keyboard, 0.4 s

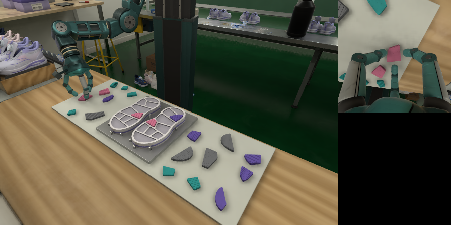R -366 442 756, 0 100 0, -61 0 79, 44, tips 0 -30 153, 27 16 152, -26 15 153. Base. Camera 1300, -1 59 81, 100 1 0

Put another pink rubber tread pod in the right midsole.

> d1 f12
